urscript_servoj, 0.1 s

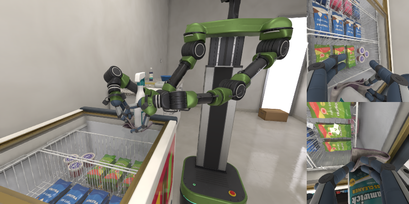R joints 45 32 91 40 -109 153, 497 -517 890, -16 33 -93, -98 -15 12, 12, tips 0 -15 145, 12 14 146, -12 14 146. L joints -46 50 43 75 -36 84, 595 -454 910, 32 -65 -69, -15 -75 64, 55, tips 0 36 146, 12 -35 146, -12 -36 146. Torso joints 512. Camera 1123 -187 1163, -93 -27 -25, -29 96 1
servoj([0.7820, 0.5530, 1.5913, 0.6988, -1.9076, 2.6788]) # right
rq_move(231) # right
set_thumb([0.000, -0.015, 0.145]) # right
set_index([0.012, 0.014, 0.146]) # right
set_middle([-0.012, 0.014, 0.146]) # right
servoj([-0.8086, 0.8692, 0.7508, 1.3122, -0.6335, 1.4628]) # left
rq_move(144) # left
set_thumb([0.000, 0.036, 0.146]) # left
set_index([0.012, -0.035, 0.146]) # left
set_middle([-0.012, -0.036, 0.146]) # left
set_torso([0.512])

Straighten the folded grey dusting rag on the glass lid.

servoj([0.7784, 0.5586, 1.5808, 0.6967, -1.9017, 2.6779]) # right
rq_move(245) # right
set_thumb([0.000, -0.011, 0.145]) # right
set_index([0.012, 0.010, 0.146]) # right
set_middle([-0.012, 0.010, 0.146]) # right
rq_move(143) # left
set_thumb([0.000, 0.037, 0.146]) # left
set_index([0.012, -0.036, 0.146]) # left
set_middle([-0.012, -0.037, 0.146]) # left
